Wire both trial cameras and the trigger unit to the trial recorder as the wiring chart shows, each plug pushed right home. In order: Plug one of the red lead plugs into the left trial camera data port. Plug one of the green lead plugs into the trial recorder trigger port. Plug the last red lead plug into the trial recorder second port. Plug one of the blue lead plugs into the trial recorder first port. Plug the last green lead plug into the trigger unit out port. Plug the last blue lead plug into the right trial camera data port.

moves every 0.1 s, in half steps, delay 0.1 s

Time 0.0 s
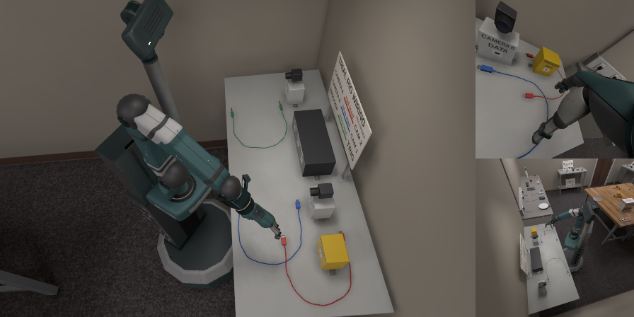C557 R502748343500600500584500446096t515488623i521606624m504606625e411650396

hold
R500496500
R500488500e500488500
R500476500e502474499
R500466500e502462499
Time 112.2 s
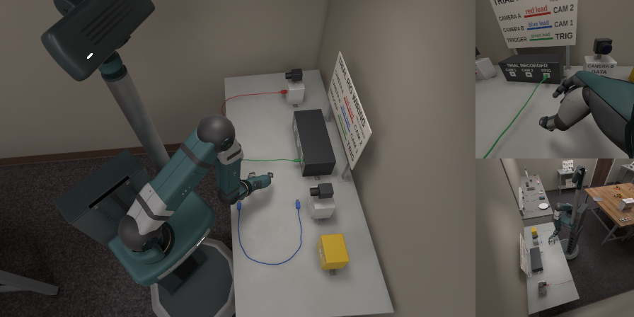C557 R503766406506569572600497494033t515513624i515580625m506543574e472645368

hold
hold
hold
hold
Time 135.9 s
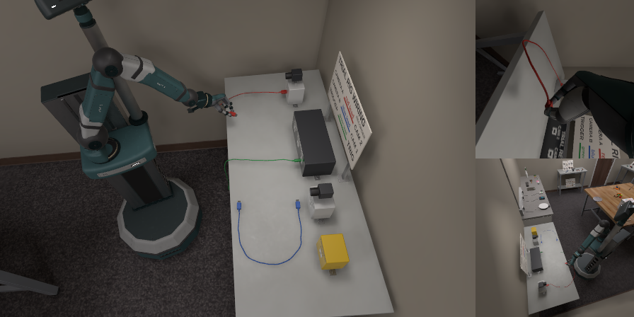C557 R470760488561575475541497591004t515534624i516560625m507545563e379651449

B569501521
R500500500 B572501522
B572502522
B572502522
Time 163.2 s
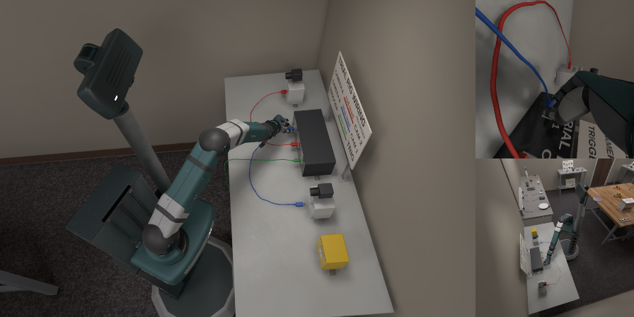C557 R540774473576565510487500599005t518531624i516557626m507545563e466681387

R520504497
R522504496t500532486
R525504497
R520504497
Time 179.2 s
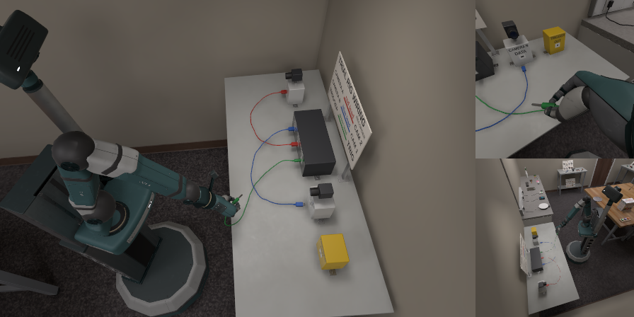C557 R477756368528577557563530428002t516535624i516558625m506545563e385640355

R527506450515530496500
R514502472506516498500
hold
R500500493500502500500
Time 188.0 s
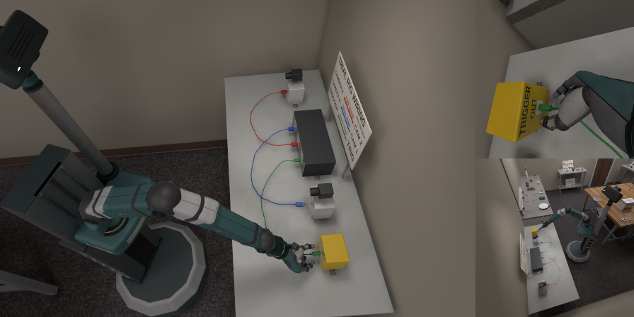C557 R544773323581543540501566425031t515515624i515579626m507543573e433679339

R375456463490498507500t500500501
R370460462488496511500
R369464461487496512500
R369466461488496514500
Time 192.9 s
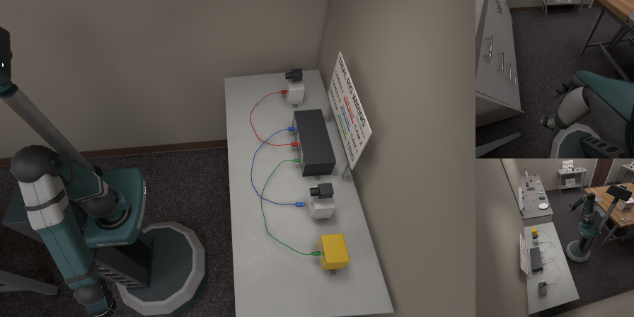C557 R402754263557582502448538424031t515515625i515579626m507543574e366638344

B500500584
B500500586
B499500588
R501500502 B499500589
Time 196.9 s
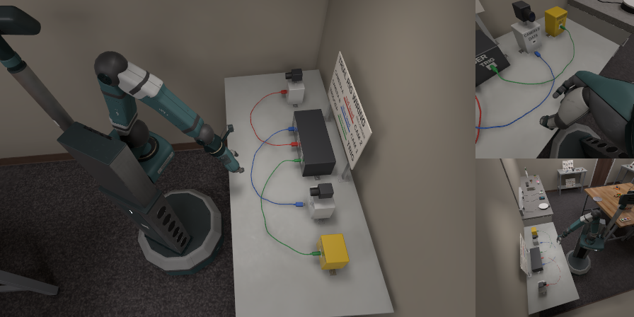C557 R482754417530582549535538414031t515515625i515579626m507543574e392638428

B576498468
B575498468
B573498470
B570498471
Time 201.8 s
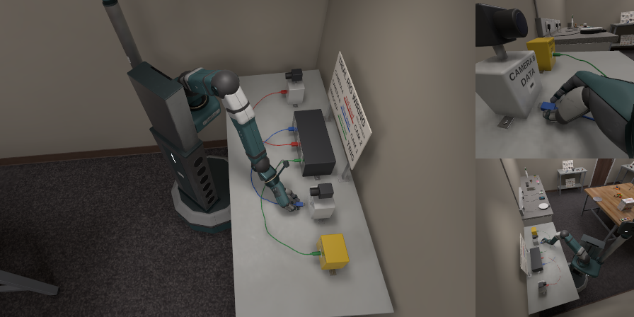C557 R540785379571570495494500400009t515529625i515563626m507543574e473675445

Ri501494500
Rt500506498i500494498
Rt501512496i502488496m500500497
R500502500t501518494i502484494
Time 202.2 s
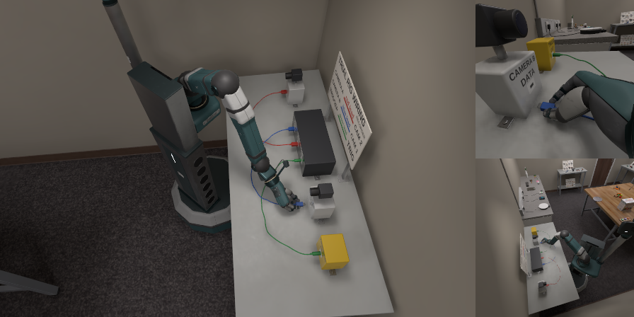C557 R540785379571570495494500400006t515531625i516560626m507543574e473675445

Ri503485494m500500497
Rt502518495i503483494m500500497
Rm500500497
Rm500500497
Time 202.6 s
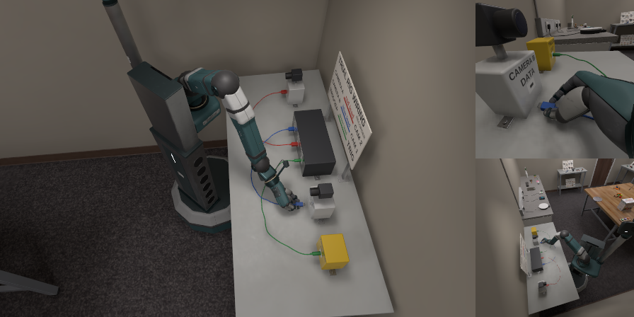C557 R540785379571570495494500400004t516532625i516559626m507544570e473675445

hold
Rt501517494m500500497
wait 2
Rm500500497
R501500502
hold
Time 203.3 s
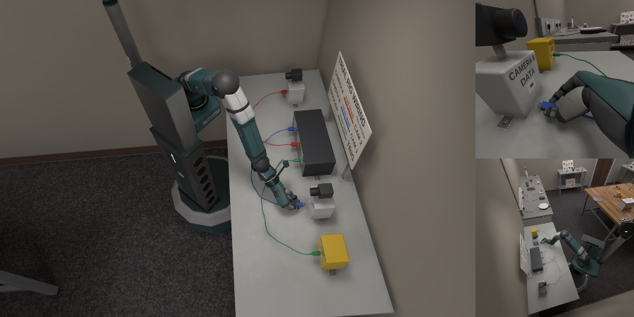C557 R540785379571570495494500400004t516533625i517560626m507544564e473675445

Rm500501499
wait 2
R499480498t503524491i504475489
R495458496501500502500t504530487i505469485
R476444488502504503500i506469484
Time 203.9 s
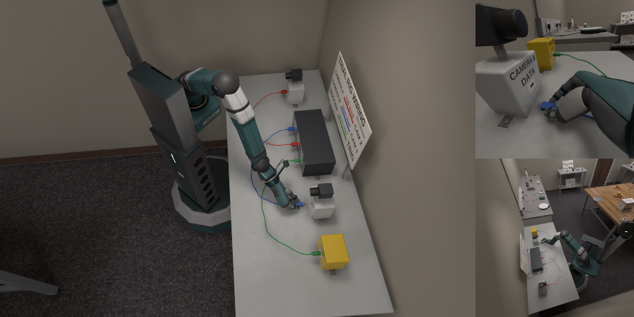C557 R540784380571570496494500400004t515533624i516560626m507545563e473674446

R457446479502506506500t504531486
R456464478501506504500i506469484
R465484483502506503500
R481498492
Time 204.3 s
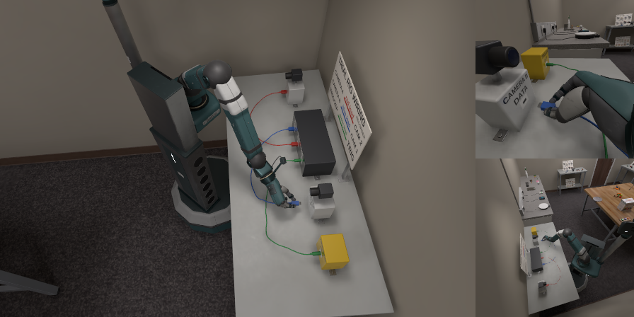C557 R533774376569572494490501400004t516533624i516559626m507545563e466666448

hold
hold
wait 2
R514500499498498501500
R532502499497494500500
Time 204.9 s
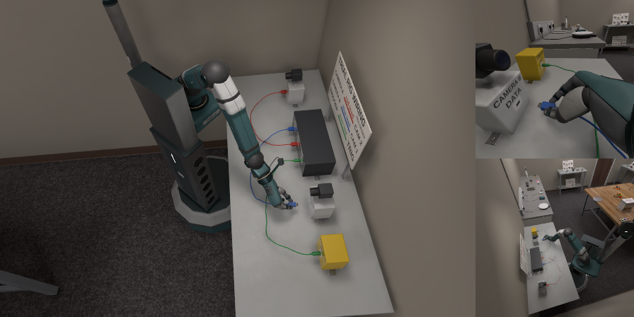C557 R531774375569573493489502401004t516533624i516559626m507545563e465665448

R546504501497492500500
R547502500496492498500
R538500501496494498500
R527500500496496498500
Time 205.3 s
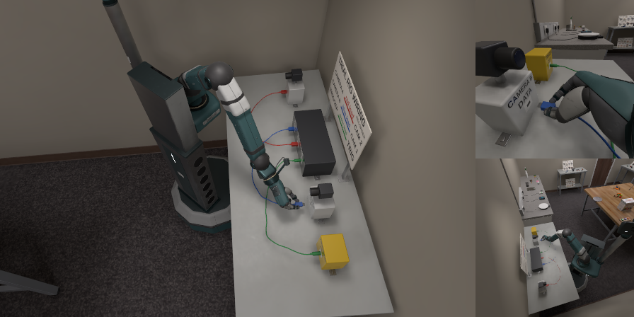C557 R539774375569572495493500400004t516533624i516559626m507545563e469668448

R516500501
hold
R501500502500500500500
hold
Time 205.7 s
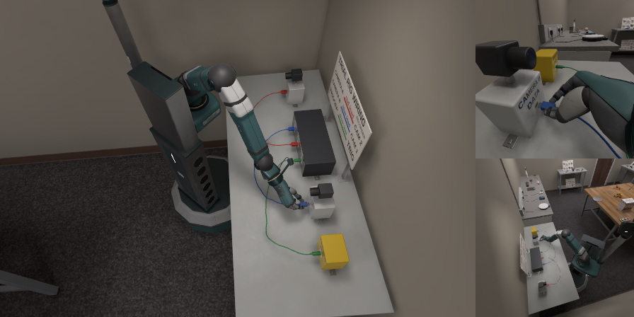C557 R542774375570572495495498400004t516533624i516559626m507545563e470670448

hold
R501498502
R502498503
R505500504
R506500501500500500500
R506500501502500499500
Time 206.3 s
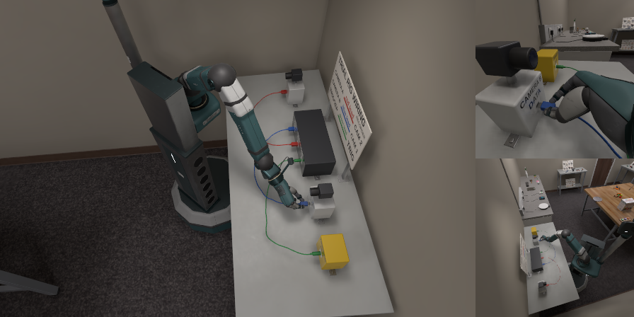C557 R543774375570572496496498400004t516533624i516559626m507545563e471670448

R506500501
R506500501502500499500
R507500500502500499500
hold
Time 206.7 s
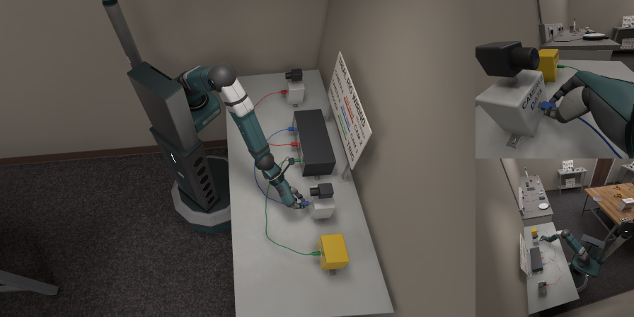C557 R544774376570571496495499400004t515533624i516559626m507545563e471670448

hold
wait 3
R506502501502500499500t505533485i506466482
R508504501502502496500i507465481
R511504502504502495500t506534484
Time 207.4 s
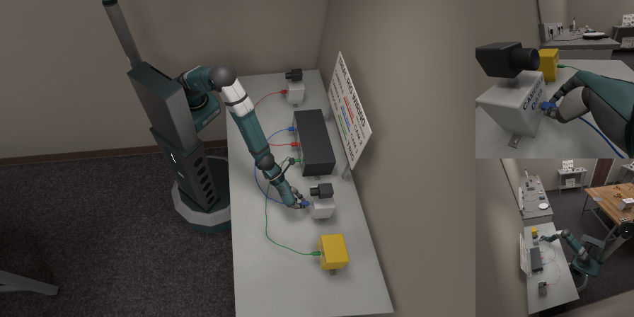C557 R544774376571571496495500400003t515533624i516559626m507545563e471670448

R514502502504502495500
R514502502504502495500
R516502501
R518504501502500499500
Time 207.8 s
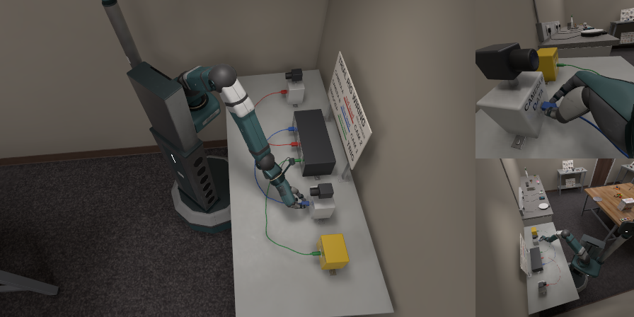C557 R545774376573568496492503400003t514534624i516559626m507545563e471670448

R521502502
R518504501502500499500
R520504503
R520504503t506533484
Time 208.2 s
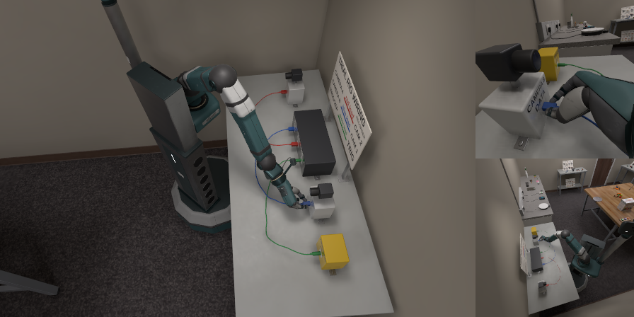C557 R546774376574568497492504400003t513534624i515560626m507545563e472671448

R521506502500498500500
R521506502
R520506503
hold
hold
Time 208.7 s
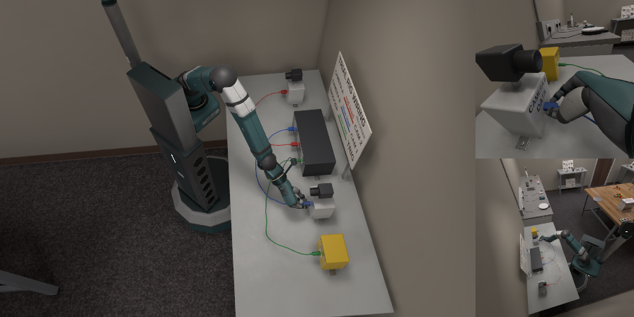C557 R547774376574568497492504400002t511536623i515561626m507545563e472671448

hold
R516506501t504517494i503480493
R514506502t501500500i500499500
R513506500501498502500t500498500i500502500
R510506500t501496500i500503499
R500504500500500500500t502489500i500508499m500500502
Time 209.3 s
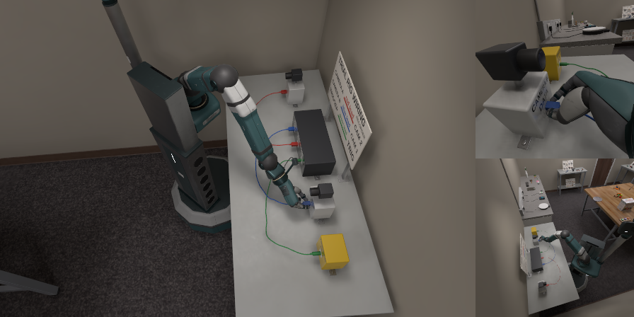C557 R548774376573568498493505400005t510534623i515564626m507545563e473671448

Rt503477500i500520498m500497504
R496500501t503482501i500517499m500499507
R494498499i500509500
R479488498498502501500t502497501i500501501m499500506
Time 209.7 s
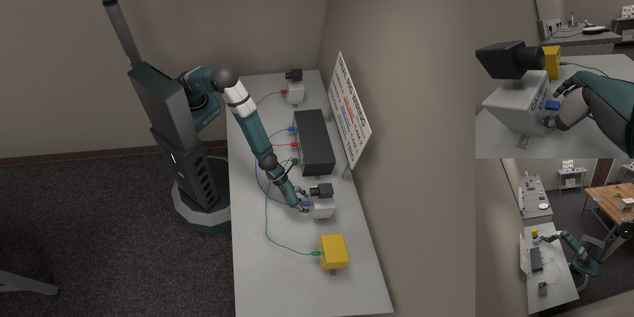C557 R547775376573568498493505400032t513515624i515582625m507543568e473671448

R460472497498502504500m499500505
R439446495504504512500i500498500
R429422495512504519500m500501502
R435402493523504528500
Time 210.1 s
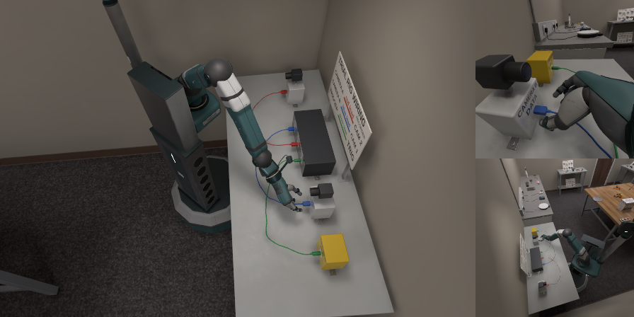C557 R538767375569572497490505401034t515513625i515580626m506543574e468665450

R448396494533502531500
R461402494533500531500
R468418497529500526500
R475440496522500519500
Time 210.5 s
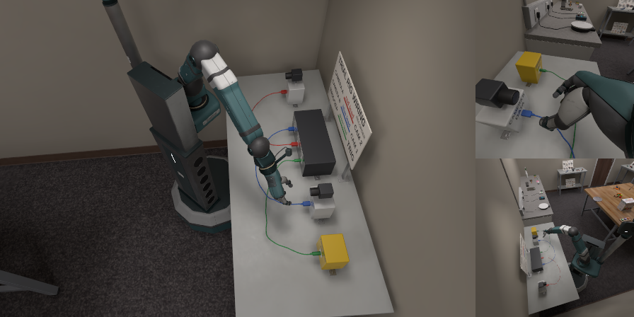C557 R527748375554583511486522404034t515513625i515580625m506544574e457654458

R483462498514500512500
R493482498508500507500
hold
R500498500
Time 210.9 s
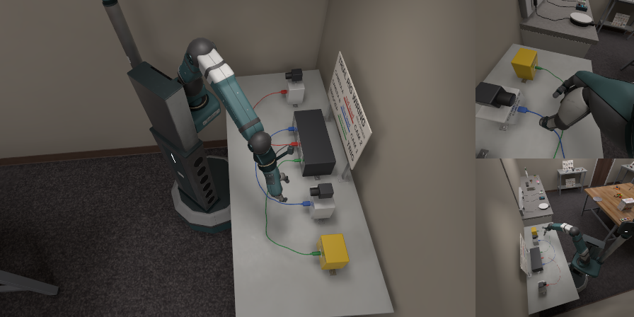C557 R524741374548586519484530406034t515513625i515580625m506544574e455652459

hold
hold
hold
hold
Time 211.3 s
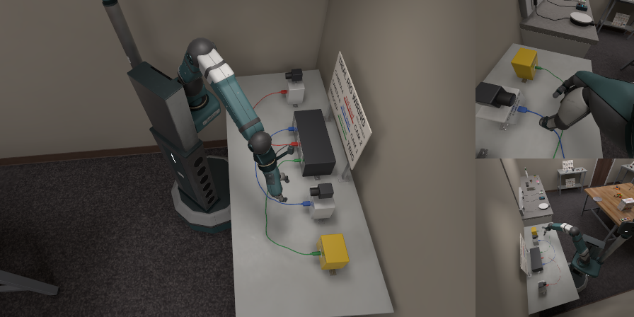C557 R524741374548586519484530406034t515513625i515580625m506544574e455652459

hold
hold
hold
hold
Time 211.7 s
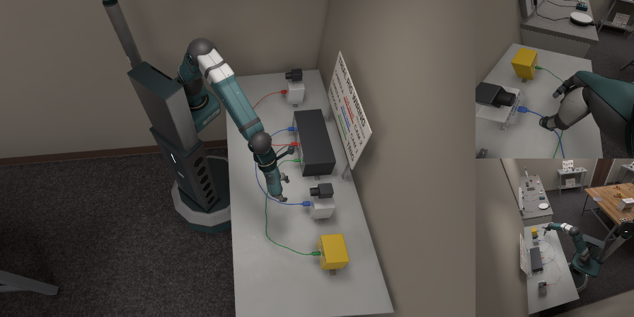C557 R524741374548586519484530406034t515513625i515580625m506544574e455652459

done
